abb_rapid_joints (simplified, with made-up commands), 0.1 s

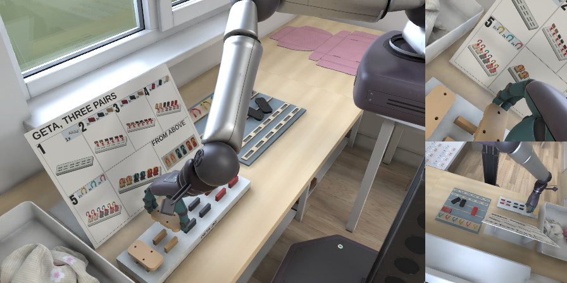R joints -28 91 54 80 59 -74 -53, 414 446 90, 3 0 -100, 100 -7 3, 75, tips 15 2 124, 23 92 125, 7 92 125, -10 43 56, -22 42 51. Torso joints 865. Base. Camera 58 839 703, 41 -67 -61, -85 -52 0
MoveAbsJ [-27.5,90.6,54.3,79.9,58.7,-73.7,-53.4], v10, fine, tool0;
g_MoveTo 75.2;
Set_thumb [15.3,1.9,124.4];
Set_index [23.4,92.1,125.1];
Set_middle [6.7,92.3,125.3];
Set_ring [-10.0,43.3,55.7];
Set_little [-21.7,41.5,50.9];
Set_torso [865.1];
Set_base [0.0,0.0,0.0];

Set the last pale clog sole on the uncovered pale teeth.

MoveAbsJ [-31.5,93.5,54.3,73.5,59.1,-73.0,-54.1], v300, fine, tool0;
g_MoveTo 60.6;
Set_thumb [15.4,15.9,125.0];
Set_index [22.9,84.5,125.5];
Set_middle [6.2,85.7,124.8];
Set_ring [-10.1,43.6,55.5];
Set_little [-21.3,41.5,50.9];
